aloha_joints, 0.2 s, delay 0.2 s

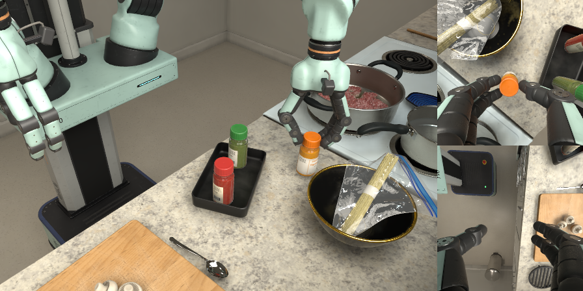R joints -2 7 -3 105 -45 81 -14, 491 -328 219, 0 0 -100, 100 -2 0, 91, tips 0 -58 176, 15 56 178, -15 56 178. L joints -10 53 -1 57 -37 79 37, 768 130 103, 10 -10 -99, -70 -71 0, 32, tips 0 28 176, 15 -27 178, -15 -27 178. Torso joints 530. Camera 1070 -474 597, -54 56 -63, 72 69 1
[-0.181, 0.924, -0.024, 1.003, -0.653, 1.376, 0.647, 0.21, 0.000, 0.028, 0.176, 0.015, -0.027, 0.178, -0.015, -0.027, 0.178, -0.042, 0.125, -0.051, 1.840, -0.778, 1.416, -0.253, 0.60, 0.000, -0.058, 0.176, 0.015, 0.056, 0.178, -0.015, 0.056, 0.178, 0.530]

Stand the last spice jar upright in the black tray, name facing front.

[-0.191, 0.917, -0.027, 0.973, -0.663, 1.423, 0.617, 0.09, 0.000, 0.004, 0.168, 0.015, -0.008, 0.172, -0.015, -0.009, 0.172, -0.042, 0.123, -0.051, 1.841, -0.778, 1.416, -0.253, 0.60, 0.000, -0.058, 0.176, 0.015, 0.056, 0.178, -0.015, 0.056, 0.178, 0.530]
